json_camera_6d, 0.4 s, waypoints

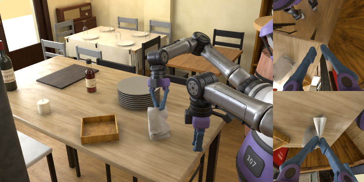R 98 69 1177, 4 100 7, 82 1 -57, 2. L 195 171 884, 3 90 44, -8 44 -89, 14. Camera 711, -3 -90 -44
{"right": {"position": [0.098, 0.069, 1.177], "rotation": [0.572, -0.080, 0.816, 0.819, 0.008, -0.573], "gripper": 0.002}, "left": {"position": [0.195, 0.171, 0.884], "rotation": [0.997, 0.007, -0.082, -0.077, 0.440, -0.895], "gripper": 0.014}}

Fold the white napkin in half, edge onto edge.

{"right": {"position": [0.082, 0.045, 1.171], "rotation": [0.563, -0.257, 0.786, 0.827, 0.185, -0.532], "gripper": 0.005}, "left": {"position": [0.195, 0.172, 0.884], "rotation": [0.997, 0.007, -0.082, -0.077, 0.440, -0.895], "gripper": 0.014}}
